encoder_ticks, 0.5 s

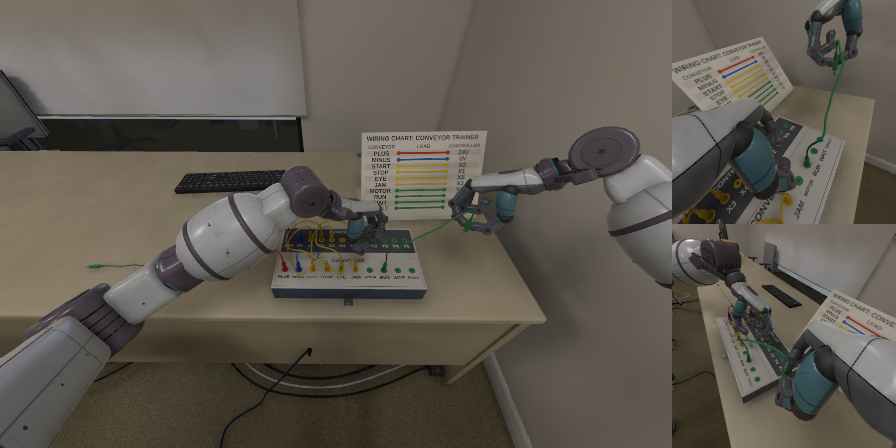R joints 57 61 -19 110 95 -77 -5, 628 -305 214, -25 27 -93, 75 67 0, 0, tips 24 43 133, 27 68 136, 9 55 79. L joints 76 30 -55 111 60 -65 30, 645 -96 131, -23 -31 -92, -76 65 -3, 13, tips 24 -35 133, 26 -82 135, 9 -54 93. Torso joints 414. Base. Head 0 45. Camera 225 0 628, 71 0 -71, 0 -100 0
2700,2739,1837,3296,3130,1176,1990,0,24,43,133,27,68,136,9,55,79,2910,2392,1419,3306,2733,1306,2384,13,24,-35,133,26,-82,135,9,-54,93,414,0,0,2048,2047,2561

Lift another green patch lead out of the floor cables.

2821,2650,1769,3255,3070,1134,2045,0,28,62,123,32,50,125,9,55,78,2972,2441,1473,3312,2833,1254,2374,12,24,-34,133,26,-82,135,9,-55,93,414,0,0,2048,2048,2561
